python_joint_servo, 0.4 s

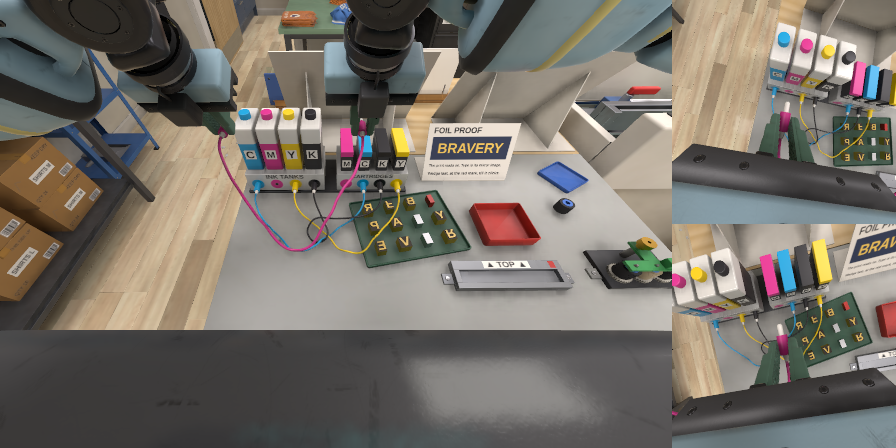R joints 129 21 -89 101 88 -91 80, 498 -41 273, 38 0 -92, 1 -100 0, 13. L joints 110 42 -66 118 73 -103 70, 495 182 276, 49 0 -87, 1 -100 1, 13. Torso joints 465. Base. Head 0 54. Camera 149 1 493, 58 0 -81, 0 -100 0
right.servo_j([2.248, 0.359, -1.552, 1.765, 1.530, -1.580, 1.396])
right.gripper.move(0.013)
left.servo_j([1.915, 0.727, -1.148, 2.054, 1.278, -1.802, 1.225])
left.gripper.move(0.013)
torso.move(0.465)
base.move(0.000, 0.000, 0.000)
head.move(0.000, 0.948)

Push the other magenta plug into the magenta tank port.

right.servo_j([2.247, 0.362, -1.551, 1.767, 1.530, -1.579, 1.395])
right.gripper.move(0.000)
left.servo_j([1.916, 0.724, -1.149, 2.053, 1.278, -1.804, 1.227])
left.gripper.move(0.000)
base.move(0.000, 0.007, 0.003)
head.move(0.000, 0.947)
